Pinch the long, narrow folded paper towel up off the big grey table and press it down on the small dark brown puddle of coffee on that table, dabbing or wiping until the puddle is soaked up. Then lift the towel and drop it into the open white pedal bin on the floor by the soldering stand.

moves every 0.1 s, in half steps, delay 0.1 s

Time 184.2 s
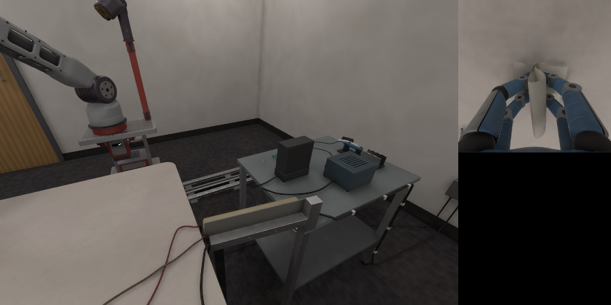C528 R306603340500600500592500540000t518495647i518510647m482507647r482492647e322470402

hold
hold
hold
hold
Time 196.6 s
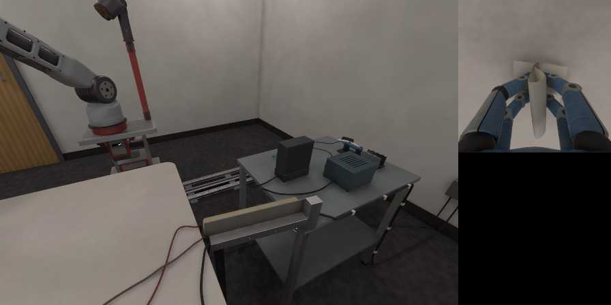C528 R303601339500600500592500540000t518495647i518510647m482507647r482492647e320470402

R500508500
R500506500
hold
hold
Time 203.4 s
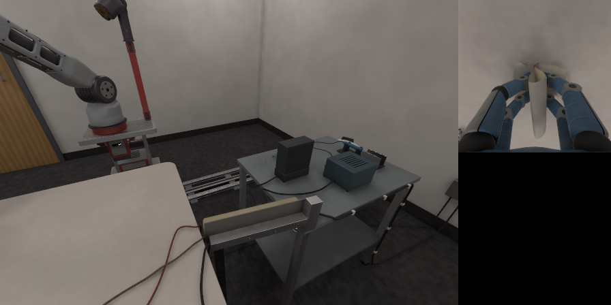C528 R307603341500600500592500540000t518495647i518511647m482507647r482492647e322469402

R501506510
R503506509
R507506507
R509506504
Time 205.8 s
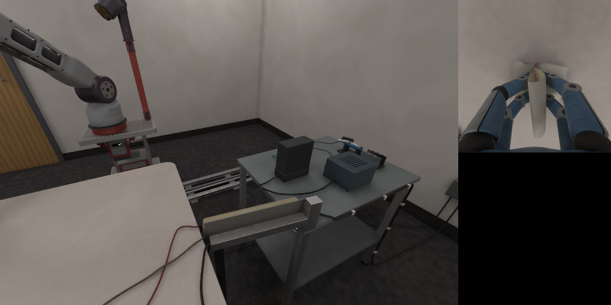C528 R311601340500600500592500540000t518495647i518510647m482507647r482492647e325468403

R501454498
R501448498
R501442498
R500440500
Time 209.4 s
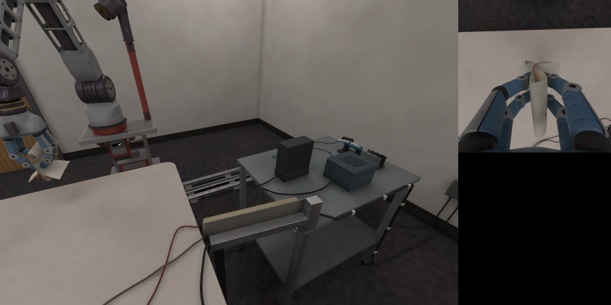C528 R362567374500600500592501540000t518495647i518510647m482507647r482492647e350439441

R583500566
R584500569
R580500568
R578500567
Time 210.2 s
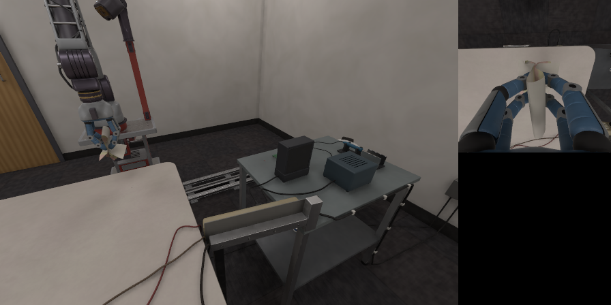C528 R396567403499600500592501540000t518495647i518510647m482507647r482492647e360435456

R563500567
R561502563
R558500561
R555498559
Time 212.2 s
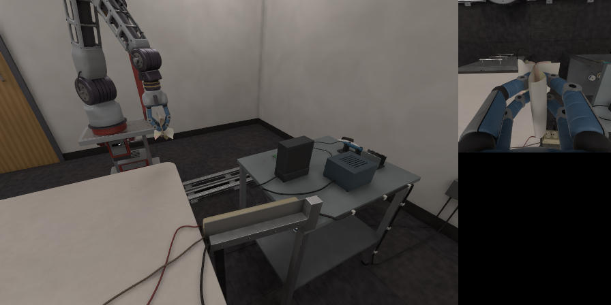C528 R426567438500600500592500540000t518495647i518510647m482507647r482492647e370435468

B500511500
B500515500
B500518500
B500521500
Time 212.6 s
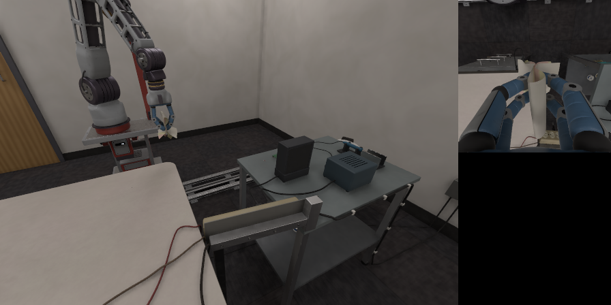C528 R431567440500600500592500540000t518495647i518510647m482507647r482492647e375435470

B500525500
B500529500
B500533500
B500537500
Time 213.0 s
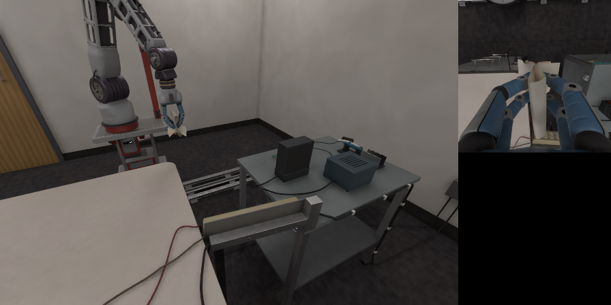C528 R442567445500600500592500540000t518495647i518510647m482507647r482492647e386435475

B500540500
B500543500
B500546500
B500549500
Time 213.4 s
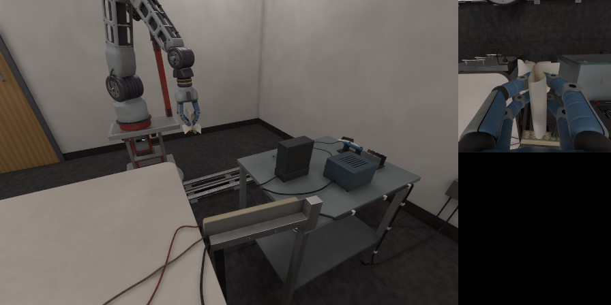C528 R459567452500600500592500540000t518495647i518510647m482507647r482492647e402435482

B500552500
B500555499
B500558499
B500561500
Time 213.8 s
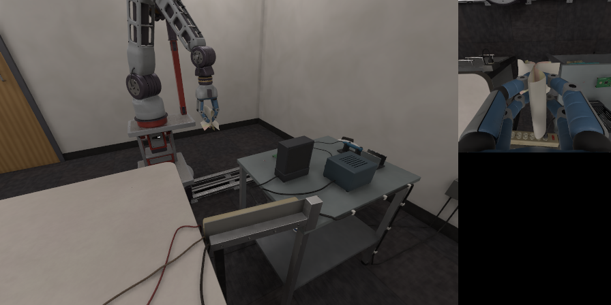C528 R480567461500600500592500540000t518495647i518510647m482507647r482492647e423435492

B500563500
B500565500
B500567500
B500570500
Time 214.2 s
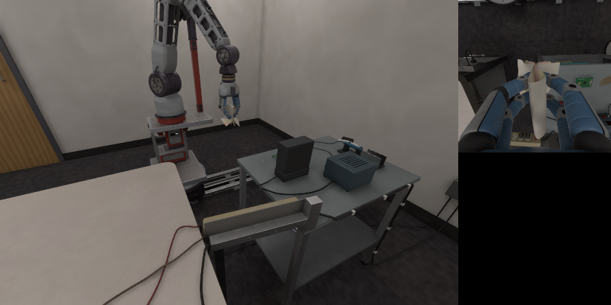C528 R505567472500600500592500540000t518495647i518510647m482507647r482492647e448435503

B500572500
B500573500
B500574500
B500575500
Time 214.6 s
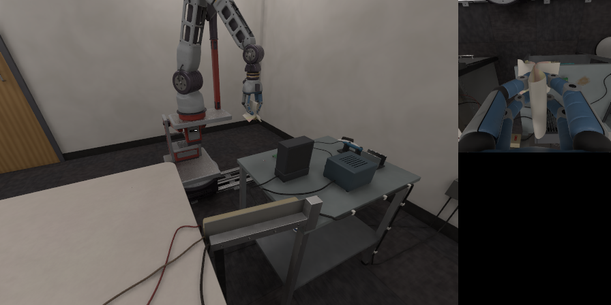C528 R533567485499600500592500540000t518494647i518510647m482506647r482491647e477435515

R504498501 B500576500
B500577500
B499578500
B499578500
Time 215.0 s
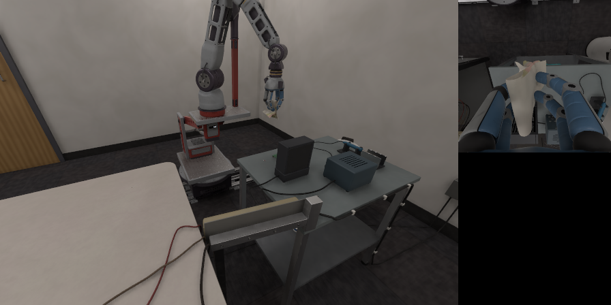C528 R562567498500600500592500540000t518494648i518509647m482506647r482491647e506434528

B500578500
B501578500
B500579500
B499578500
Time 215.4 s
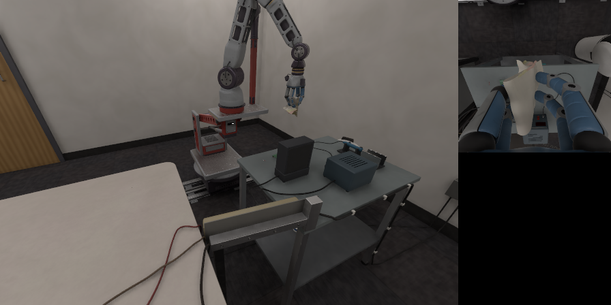C528 R592567511500600500592500540000t518493648i518509646m482506647r482491647e537434542

B500577500
B500576500
B500576500
B500575500
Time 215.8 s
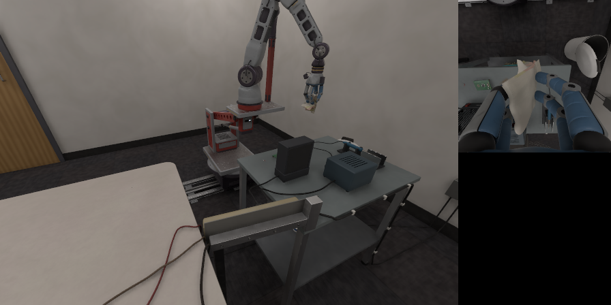C528 R622567524499600500592500540000t518493648i518508646m482505647r482490647e567434555

B500573499
B500572500
B499570500
B499568500
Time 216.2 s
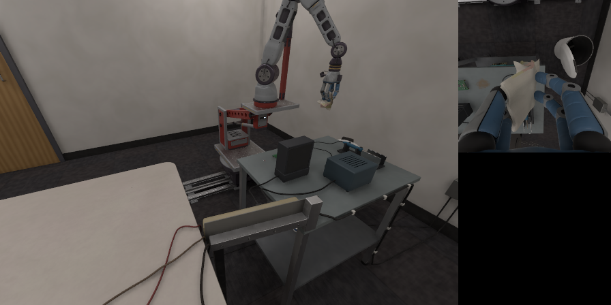C528 R651567537500600500592500540000t518493648i518508646m482505647r482490647e594434567

B500566499
B500564500
B500562500
Ri500465477 B500559500
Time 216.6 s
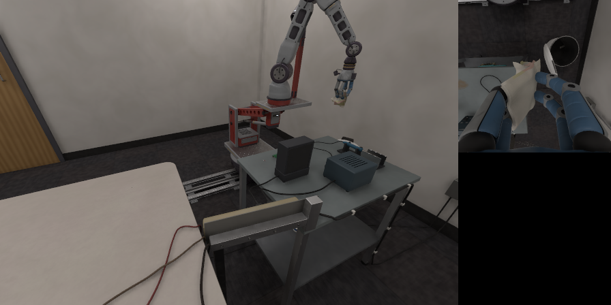C528 R673567546500600500592500540000t518493648i518508646m482505647r482490647e613434575

B500556500
B500553500
B500550500
B500548500
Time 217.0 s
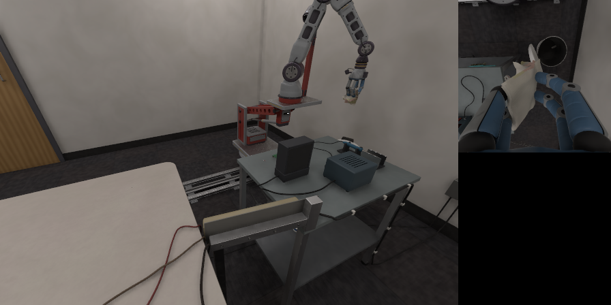C528 R697567557500600500592500540000t518493648i518508646m482505647r482490647e640434587

B499544499
B499541499
B500537500
B500534500
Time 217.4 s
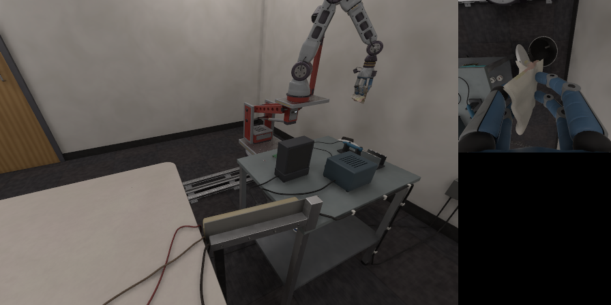C528 R713567564500600500592500540000t518493648i518508646m482505647r482490647e657434594

B500530500
B500527500
B500523500
B500519500
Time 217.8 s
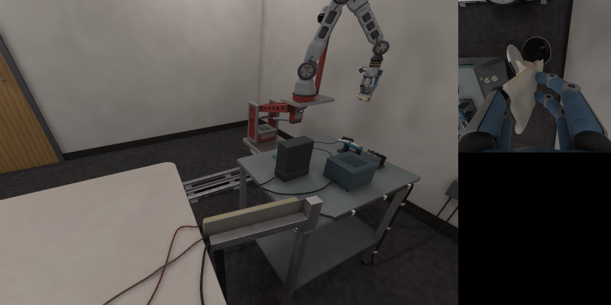C528 R724567569500600500592500540000t518493648i518508646m482505647r482490647e667434599

B500515500
B500512500
B500508500
hold
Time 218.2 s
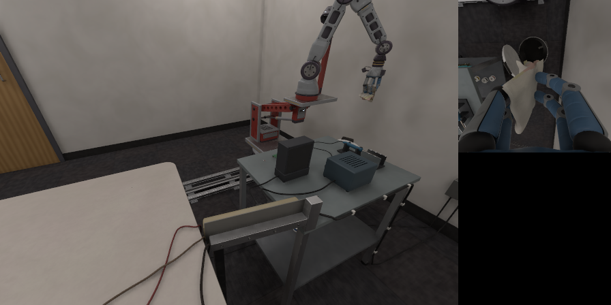C528 R729567571500600500592500540000t518493648i518508646m482505647r482490647e672434601

hold
hold
hold
R500504500
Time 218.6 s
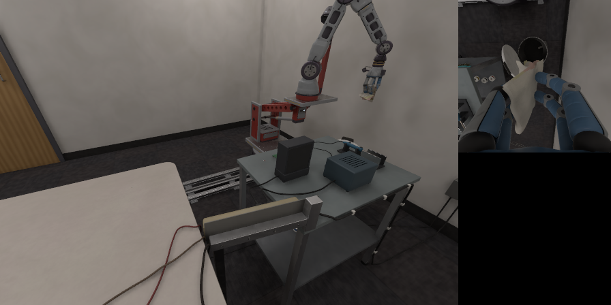C528 R729567571500600500592500540000t518493648i518508646m482505647r482490647e672434601

R500510500
R500520500
R500528500
R500536500
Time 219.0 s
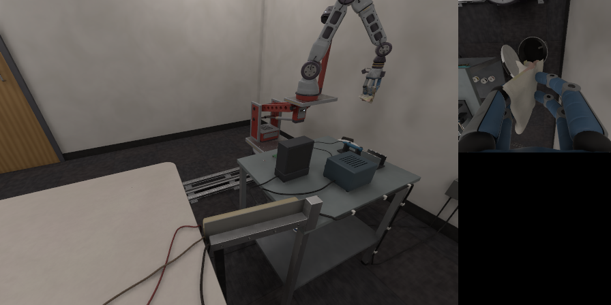C528 R729571571500600500592500540000t518493648i518508646m482505647r482490647e675436600

R500542500
R500550500
R500558500
R500564500
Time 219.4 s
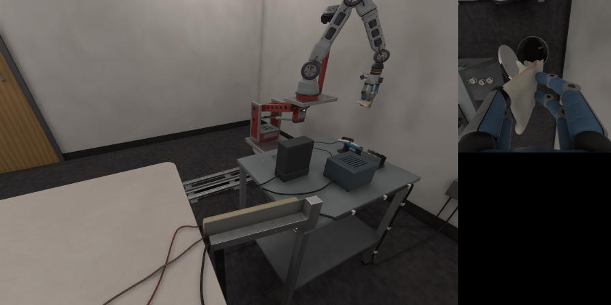C528 R729579571500600500592500540000t518493648i518508646m482505647r482490647e681438597

R502568501
R502574501
R502580501
R502584501
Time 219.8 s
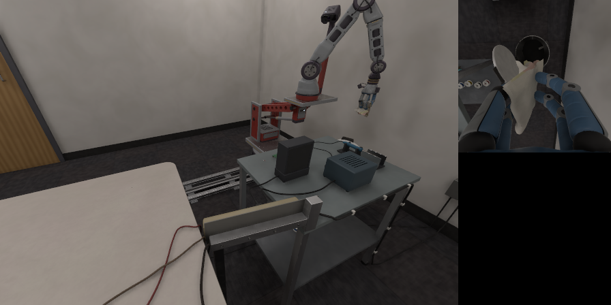C528 R729595571500600500592500540000t518493648i518508646m482505647r482490647e693445590

R501588503
R501590503
R501590503
R501590503
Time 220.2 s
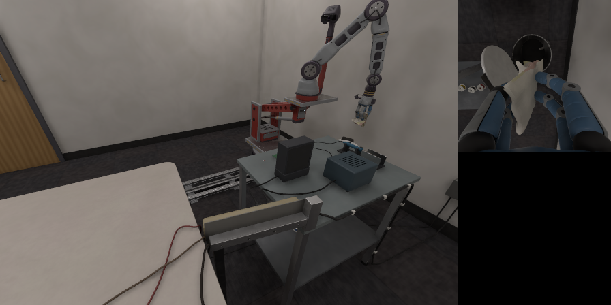C528 R729613571500600500592500540000t518493648i518508646m482505647r482490647e708457583

R501592503
R502594501
R502594501
R502594501
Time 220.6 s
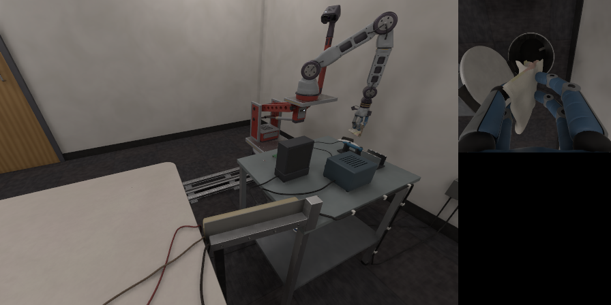C528 R730636572500600500592500540000t518493648i518508646m482505647r482490647e724479574

R501594503
R499590502
R499588502
R499584502
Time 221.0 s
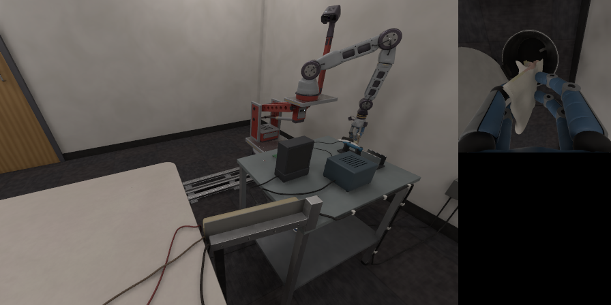C528 R730655572500600500592500540000t518493648i518508646m482505647r482490647e733498570

R501580503
R502576501
R500572500
R500566500
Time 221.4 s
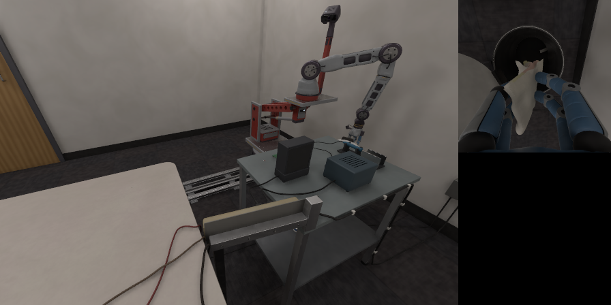C528 R730672572500600500592500540000t518493648i518508646m482505647r482490647e738515568

R500560500
R500554500
R500548500
R500540500
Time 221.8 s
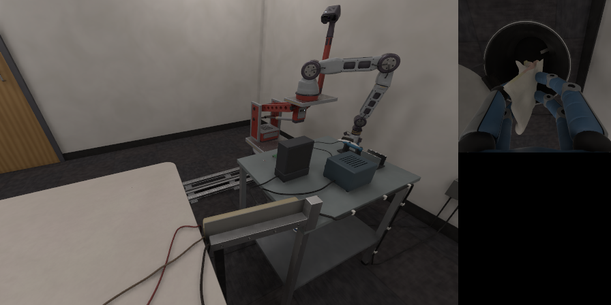C528 R730684572500600500592500540000t518493648i518508646m482505647r482490647e739527567

R499532502
R499522502
R500512500
hold
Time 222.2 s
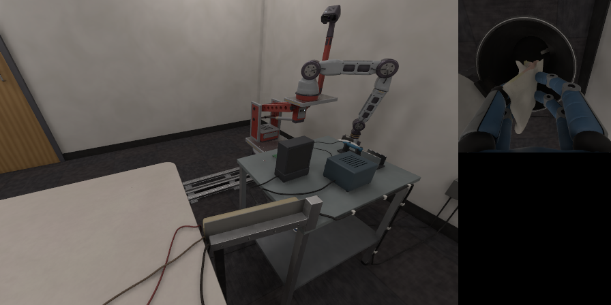C528 R730689573500600500592500540000t518493648i518508646m482505647r482490647e740532567

hold
R500500500
hold
hold
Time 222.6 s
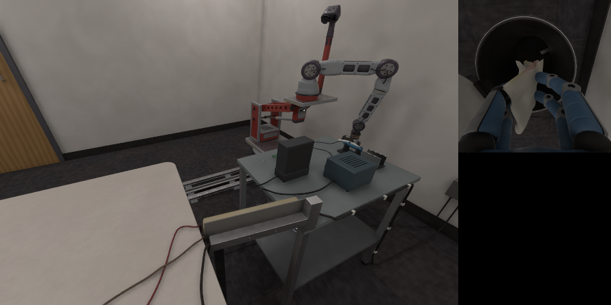C528 R730689572500600500592500540000t518493648i518508646m482505647r482490647e740532567

Rt501524487i500470483m500470481r500534480
Rt501493503i500500502m500501501r500503500
Rt500451505i500546506m500548506r500456505
Rt500439501i500561501m500563502r500439500
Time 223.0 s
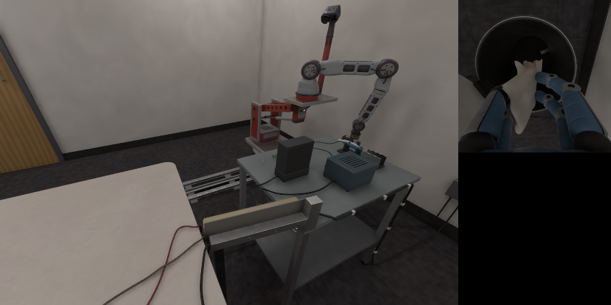C528 R730689572500600500592500540015t518483652i518513649m482512650r482486650e740532567

Rt500444496i500562497m500565496r500437496
Rt500471492i500535493m500536492r500465492
Ri500514496
Rt500496498m500504498r500497498
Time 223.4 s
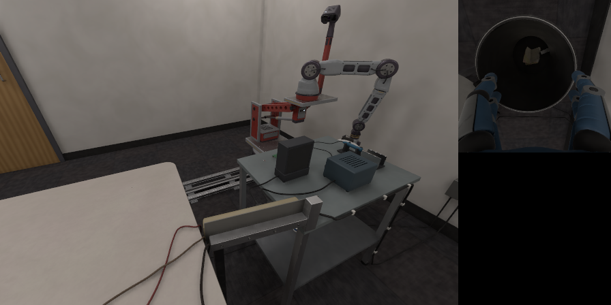C528 R730689572500600500592500540126t518427647i518573647m482573647r482427647e740532567

Rr500499500
hold
Rt500501500
hold
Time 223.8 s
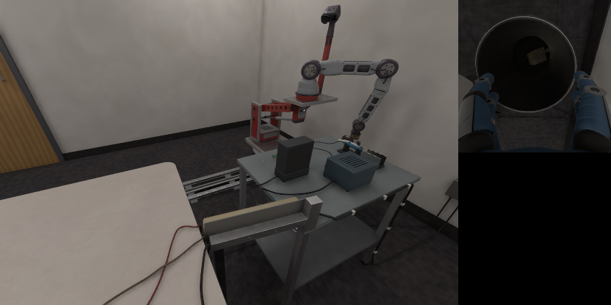C528 R730689572500600500592500540126t518425646i518573647m482574646r482426646e740532567

hold
hold
hold
hold
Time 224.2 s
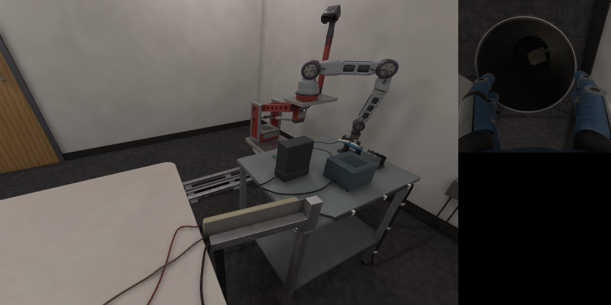C528 R730689572500600500592500540126t518426647i518573647m482574646r482426647e740532567

hold
hold
hold
hold
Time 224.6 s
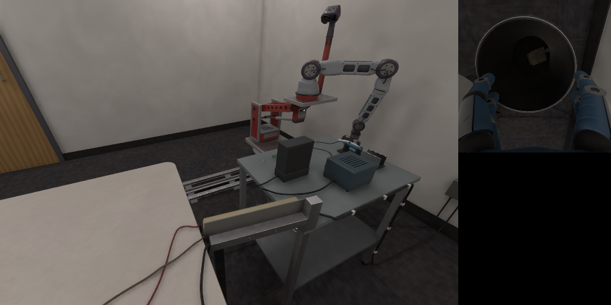C528 R730689572500600500592500540126t518426647i518573647m482574646r482426647e740532567

hold
hold
hold
hold
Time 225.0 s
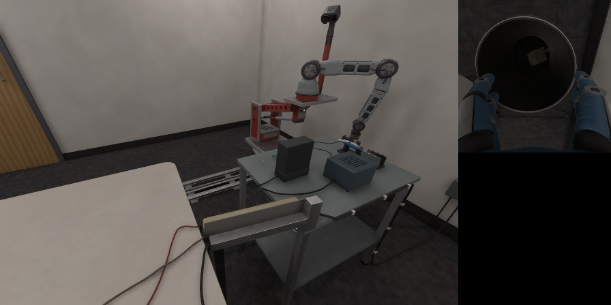C528 R730689572500600500592500540126t518426647i518573647m482574646r482426647e740532567

hold
hold
hold
hold
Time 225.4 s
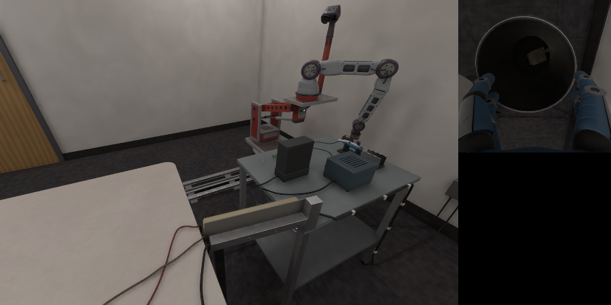C528 R730689572500600500592500540126t518426647i518573647m482574646r482426647e740532567

hold
hold
hold
hold
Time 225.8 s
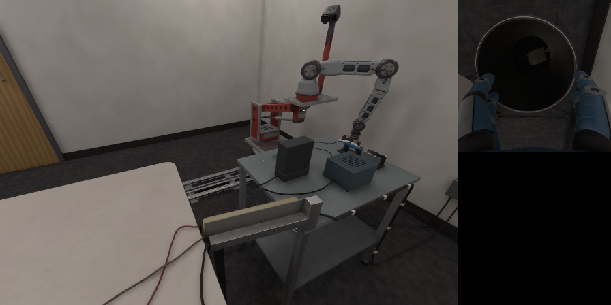C528 R730689572500600500592500540126t518426647i518573647m482574646r482426647e740532567

hold
hold
hold
hold
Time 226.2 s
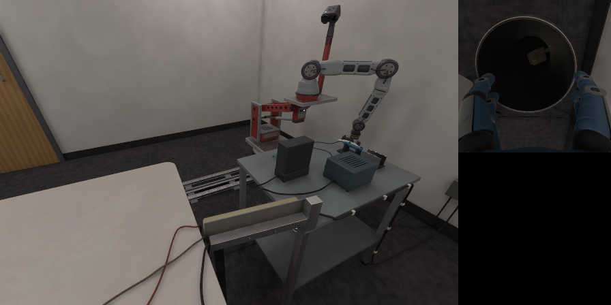C528 R730689572500600500592500540126t518426647i518573647m482574646r482426647e740532567

hold
hold
hold
hold
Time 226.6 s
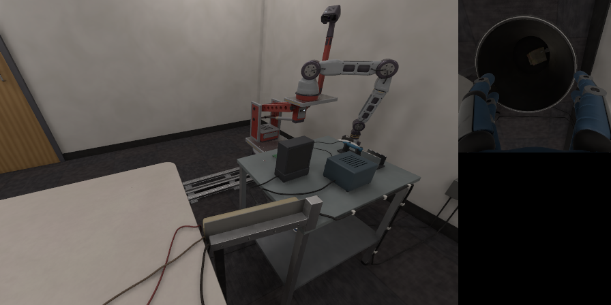C528 R730689572500600500592500540126t518426647i518573647m482574646r482426647e740532567

hold
hold
R502494501
R502486501
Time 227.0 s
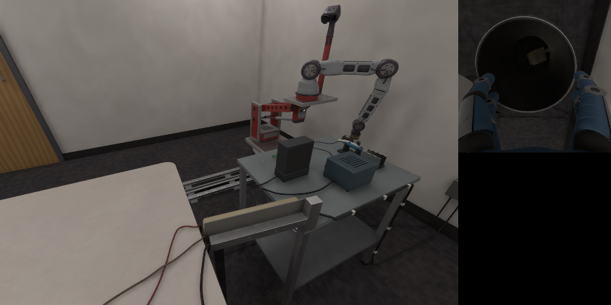C528 R730689572500600500592500540126t518426647i518573647m482574646r482426647e740532567

R500476500
R500466500
R500454500
R500444500
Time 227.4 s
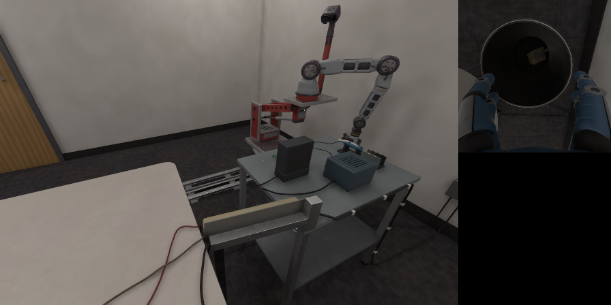C528 R730682573500600500592500540126t518426647i518573647m482574646r482426647e739525568

R500434500
R501426498
R501422498
R500418500
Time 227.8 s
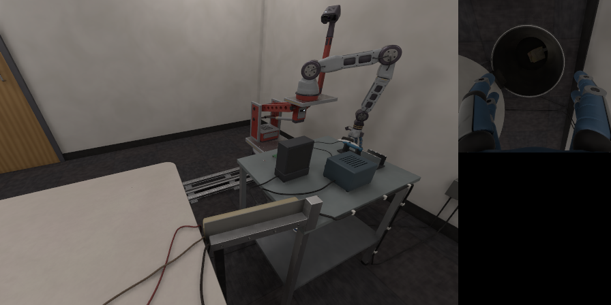C528 R730666572500600500592500540126t518426646i518573647m482574646r482426647e737509569

R499414502
R500410500
R500410500
R500412500
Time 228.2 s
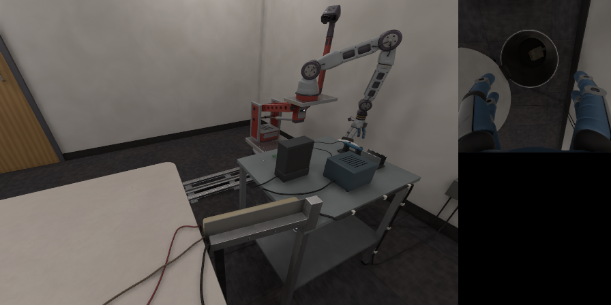C528 R730647573500600500592500540126t518426646i518573647m482574646r482426647e730490572

R500414500
R500416500
R500420500
R500424500
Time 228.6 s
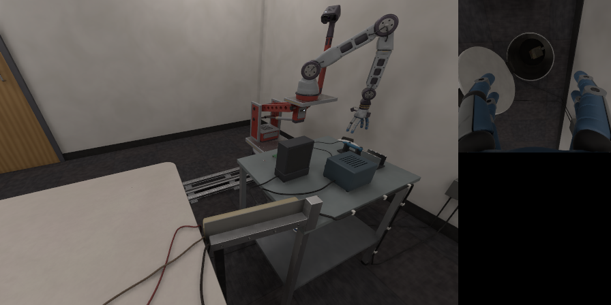C528 R730630573500600500592500540126t518426646i518573647m482574646r482426647e721473577

R500432500
R500440500
R500450500
R500458500
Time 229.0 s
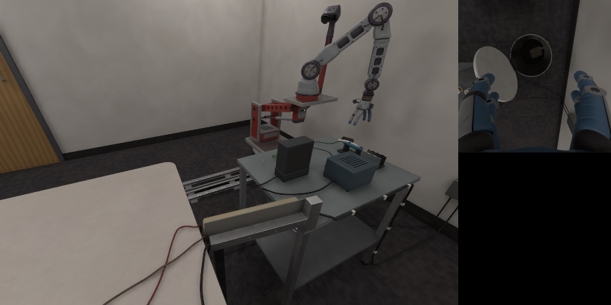C528 R730616573500600500592500540126t518426646i518573647m482574646r482426647e712461582

R500470500
R502482501
R503492499
hold
